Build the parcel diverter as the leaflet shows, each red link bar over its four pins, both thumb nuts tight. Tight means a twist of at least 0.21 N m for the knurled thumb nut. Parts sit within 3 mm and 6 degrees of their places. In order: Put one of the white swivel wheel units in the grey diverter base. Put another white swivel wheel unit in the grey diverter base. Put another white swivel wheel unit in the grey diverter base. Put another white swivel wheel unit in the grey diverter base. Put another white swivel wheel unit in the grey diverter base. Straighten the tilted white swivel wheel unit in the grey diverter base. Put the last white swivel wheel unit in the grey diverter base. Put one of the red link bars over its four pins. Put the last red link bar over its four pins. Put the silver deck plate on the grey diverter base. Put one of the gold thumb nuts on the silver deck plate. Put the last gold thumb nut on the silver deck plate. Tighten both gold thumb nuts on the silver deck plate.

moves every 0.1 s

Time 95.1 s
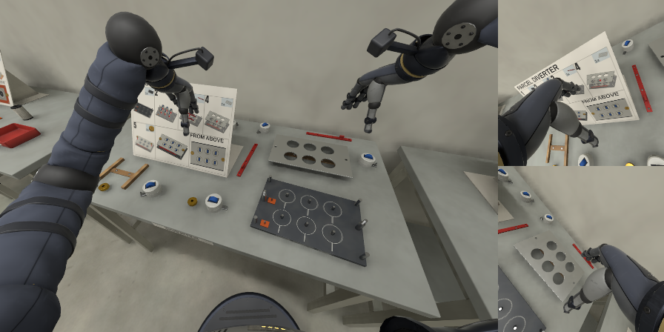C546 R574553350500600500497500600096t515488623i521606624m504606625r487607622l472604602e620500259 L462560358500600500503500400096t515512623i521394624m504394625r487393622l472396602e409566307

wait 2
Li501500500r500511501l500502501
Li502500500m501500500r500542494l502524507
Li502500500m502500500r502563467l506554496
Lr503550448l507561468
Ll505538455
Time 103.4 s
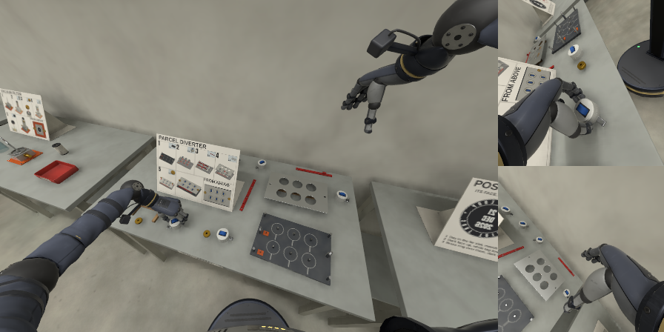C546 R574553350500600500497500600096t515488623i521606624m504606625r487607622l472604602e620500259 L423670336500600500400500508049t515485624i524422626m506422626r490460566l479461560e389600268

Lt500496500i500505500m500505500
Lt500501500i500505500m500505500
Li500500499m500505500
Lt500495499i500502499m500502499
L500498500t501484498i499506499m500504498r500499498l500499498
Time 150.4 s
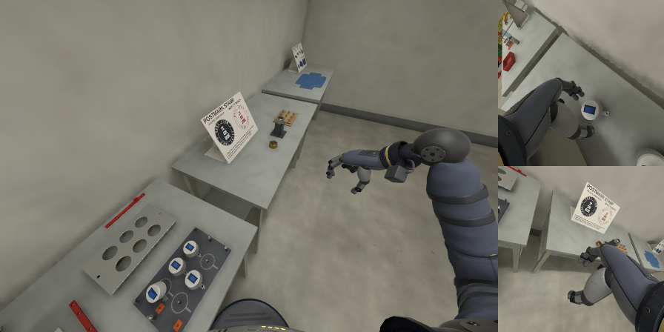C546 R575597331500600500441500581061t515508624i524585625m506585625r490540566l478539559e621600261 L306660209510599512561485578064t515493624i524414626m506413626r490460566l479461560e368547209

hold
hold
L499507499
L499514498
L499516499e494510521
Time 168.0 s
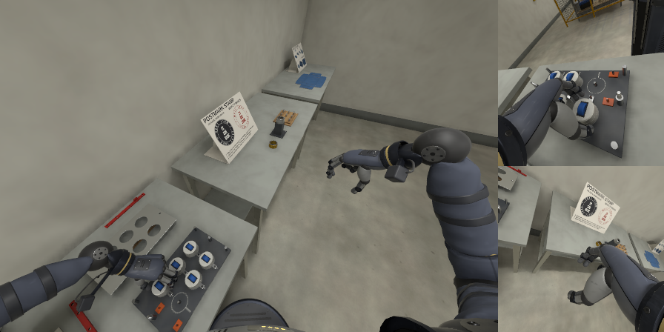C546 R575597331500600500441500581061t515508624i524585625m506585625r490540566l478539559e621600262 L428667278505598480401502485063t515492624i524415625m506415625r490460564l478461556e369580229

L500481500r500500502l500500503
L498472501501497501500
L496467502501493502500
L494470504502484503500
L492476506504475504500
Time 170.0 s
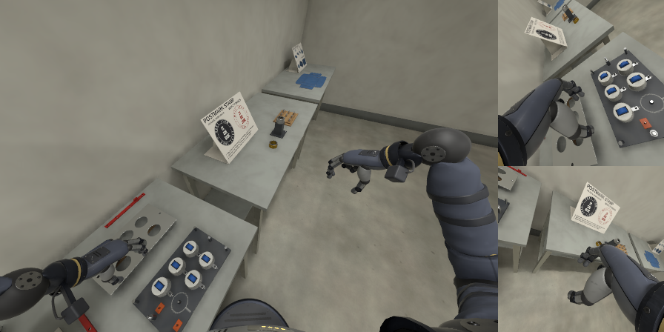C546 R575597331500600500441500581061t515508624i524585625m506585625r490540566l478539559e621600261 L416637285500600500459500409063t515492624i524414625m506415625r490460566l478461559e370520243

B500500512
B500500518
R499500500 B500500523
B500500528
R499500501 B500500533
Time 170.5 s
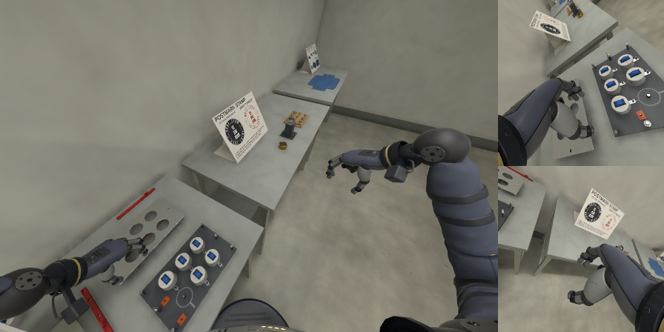C546 R575597331500600500441500581061t515508624i524585625m506585625r490540566l478539559e621600261 L416637285500600500459500409063t515492624i524414625m506415625r490460566l478461559e370520243

L499500499 B500500537
R499499500 B500500542
B500500547
B500500551
L500500500500499500500 B500500554
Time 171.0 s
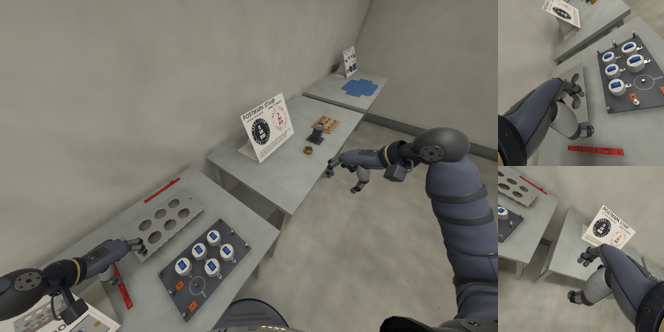C546 R574597331500600500441500581061t515508624i524585625m506585625r490540566l478539559e621600262 L416637285500600500459500409063t515492624i524414625m506415625r490460566l478461559e370520243

B500500559
R500500500 B500500563
B500500566
B500500569
B500500572
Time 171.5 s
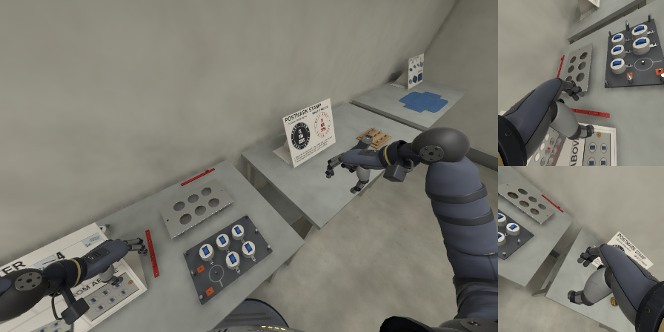C546 R574597331500600500441500581061t515508624i524585625m506585625r490540566l478539559e621600262 L416637285500600500460500408063t515492624i524414625m506415625r490460566l478461559e370520243

L500500499 B500500574
B500500577
B500500579
B500500581
R499500500 B500500582
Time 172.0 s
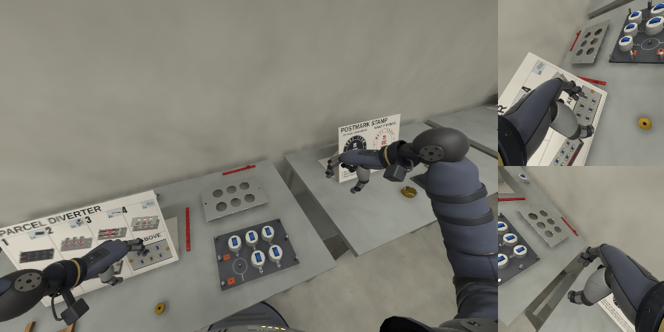C546 R574597331500600500441500581061t515508624i524585625m506585625r490540566l478539559e621600262 L416637285500600500460500408063t515492624i524414625m506415625r490460566l478461559e370520243

B500500584
B500500585
B500500585
B500500585
B500500585
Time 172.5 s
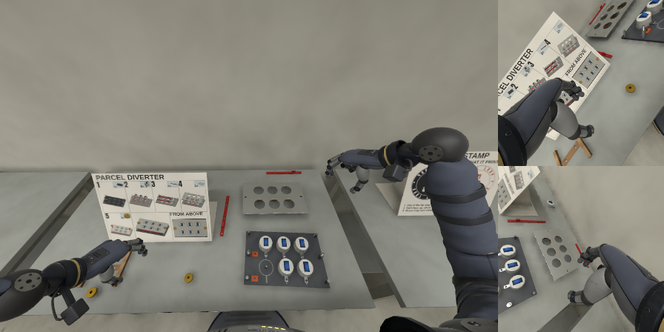C546 R574597331500600500441500581061t515508624i524585625m506585625r490540566l478539559e621600262 L416637285500600500460500408063t515492624i524414625m506415625r490460566l478461559e370520243

B500500585
B500500584
B500500582
B500500581
B500500580
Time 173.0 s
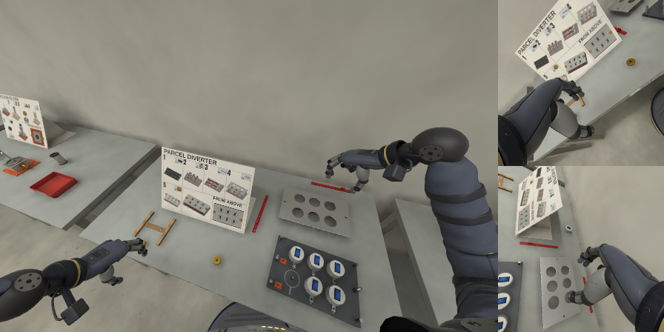C546 R574597331500600500441500581061t515508624i524585625m506585625r490540566l478539559e621600262 L416637285500600500460500408063t515492624i524414625m506415625r490460566l478461559e370520243

B500500577
B500500574
B500500572
B500500570
B500500566
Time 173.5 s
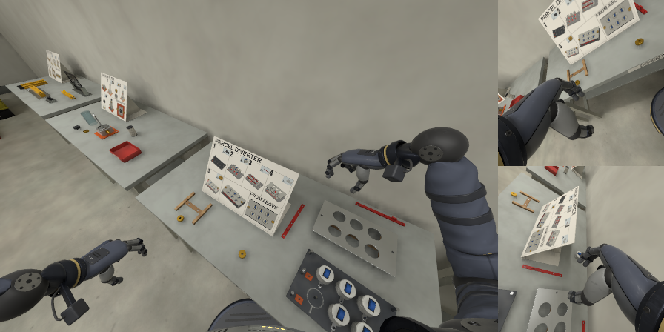C546 R574597331500600500441500581061t515508624i524585625m506585625r490540566l478539559e621600262 L416637285500600500460500408063t515492624i524414625m506415625r490460566l478461559e370520243

R501500499 B500500562
B500500558
B500500555
B500500551
B500500546
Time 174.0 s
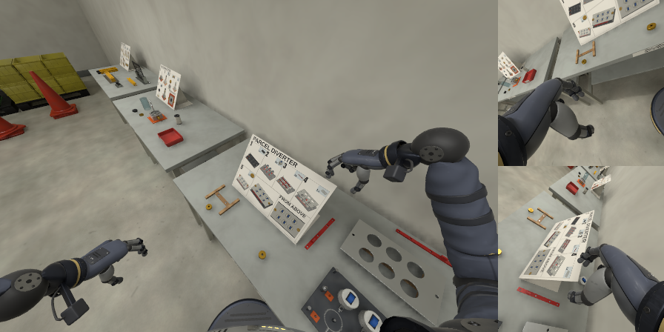C546 R574597331500600500441500581061t515508624i524585625m506585625r490540566l478539559e621600262 L416637285500600500460500408063t515492624i524414625m506415625r490460566l478461559e370520243

B500500541
B500500537
B500500532
L500500501 B500500527
R501500500 B500500522
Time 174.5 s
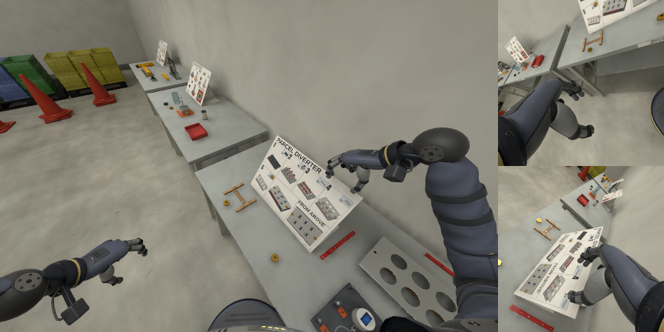C546 R574597331500600500441500581061t515508624i524585625m506585625r490540566l478539559e621600262 L416637285500600500460500408063t515492624i524414625m506415625r490460566l478461559e370520243

B500500518
R501500499 L501499500500501500500 B500500512
B500500507
hold
hold
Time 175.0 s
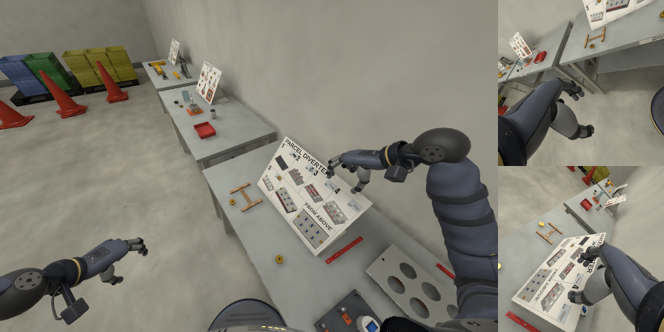C546 R574597331500600500441500581061t515508624i524585625m506585625r490540566l478539559e621600262 L416637285500600500459500409063t515492624i524414625m506415625r490460566l478461559e370520243

hold
R508500505501498499500
R517500511503497498500t500499500i499501500
R526500517504495497500
R533500521505493496500i500501500m500501500
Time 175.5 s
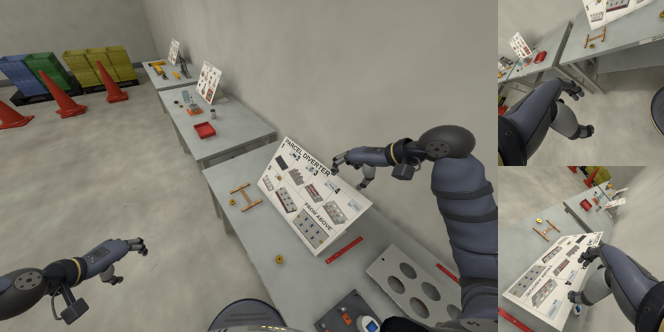C546 R581597335503600504437499578062t515508624i523585625m506585625r490540566l478539559e623599261 L416637285500600500459500409063t515492624i524414625m506415625r490460566l478461559e370520243

R540500527506492495500
R545500531507491494500t500499500i500501500m500501500
R547502532507490494500
R545507531507491493500
R538524525506493494500
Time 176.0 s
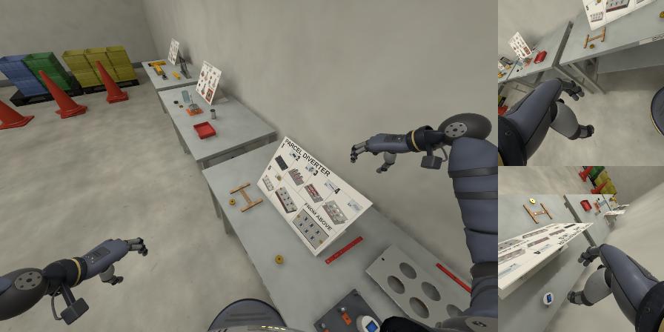C546 R603598350510598515426497567064t515507624i524586625m506586625r490540566l478539559e625593264 L416637285500600500459500409063t515492624i524414625m506415625r490460566l478461559e370520243

R528541519505494495500e493512499
R519552514504495496500
R513556510503497497500
R511558507502498498500
R511558507502498498500
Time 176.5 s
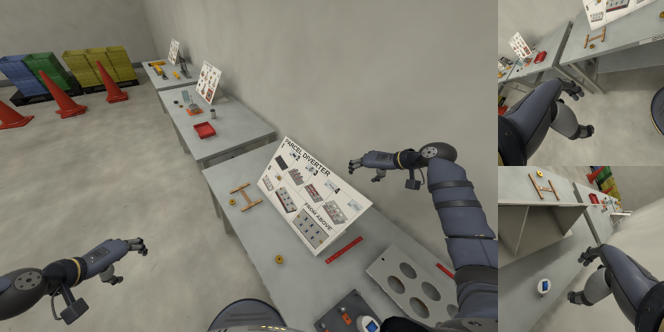C546 R617626360515596524419498559064t515507624i523586625m506586625r490540566l478539559e621600262 L416637285500600500459500409063t515492624i524414625m506415625r490460566l478461559e370520243

R511557508502498498500
R510555507501498498500
R509549506501498498500
R507541505502498498500
R504530503
